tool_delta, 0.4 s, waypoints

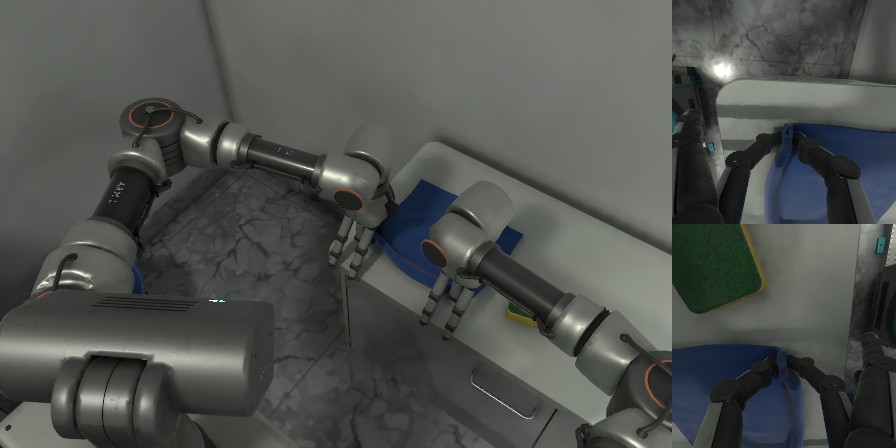R 179 954 562, 2 100 2, -64 3 -77, 2, tips 0 -13 145, 23 88 140, 0 7 147, -23 88 140. L 22 954 688, 2 100 2, 64 -2 77, 2, tips 0 15 145, 23 -92 138, 0 -4 147, -23 -92 138. Base. Camera 973, -4 80 60, 100 5 0

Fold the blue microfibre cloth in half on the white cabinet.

R501492480499500500498t500518492i500491504m500475486r500491504 L499508480501500500498t500483493i500511506m500525486r500511506 B500499500
